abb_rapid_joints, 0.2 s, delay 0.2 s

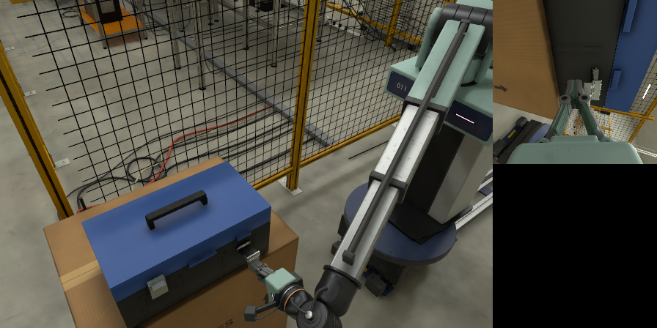R joints -22 67 193 198 -65 -101 29, 779 74 618, 1 -95 -31, 0 -31 95, 0. Torso joints 533. Camera 1085 500 1394, -42 -63 -65, -83 55 0
MoveAbsJ [-21.8,66.9,193.1,198.4,-64.6,-101.2,29.1], vmax, fine, tool0;
g_MoveTo 0.0;
Set_torso [533.1];

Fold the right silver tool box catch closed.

MoveAbsJ [-22.0,67.7,191.4,196.6,-64.7,-101.8,28.4], vmax, fine, tool0;
